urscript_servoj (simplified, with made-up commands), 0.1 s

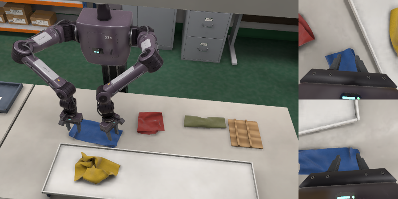R joints 100 28 -121 99 -63 3 -13, 477 -125 879, 4 0 -100, -12 -99 0, 50. L joints 105 14 -127 94 -62 4 45, 498 100 882, 11 13 -99, 84 -54 2, 44. Torso joints 751. Base. Camera 1403 340 2130, -69 -4 -72, -9 100 3
right: servoj([1.7515, 0.4864, -2.1049, 1.7290, -1.0947, 0.0477, -0.2279])
right: rq_move(140)
left: servoj([1.8342, 0.2471, -2.2227, 1.6425, -1.0763, 0.0780, 0.7921])
left: rq_move(153)
set_torso([0.751])
set_base([0.000, 0.000, 0.0000])

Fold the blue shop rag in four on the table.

right: servoj([1.7338, 0.4380, -2.0900, 1.6649, -1.1094, 0.0994, -0.2313])
left: servoj([1.8487, 0.2233, -2.2311, 1.7076, -1.0670, 0.0191, 0.7400])
